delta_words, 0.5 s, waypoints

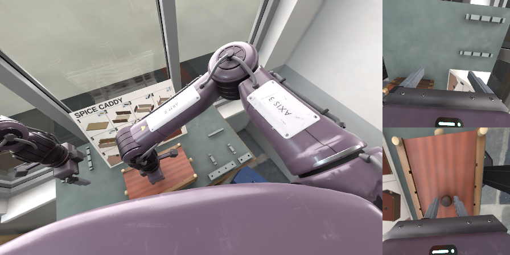R -136 604 150, 2 100 1, 45 0 -89, 37. L -421 562 155, 0 100 0, -47 0 88, 110. Base. Camera 711, 0 85 53, 100 0 0

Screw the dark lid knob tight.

R down 1 ccw 65 L right 0 B500500500
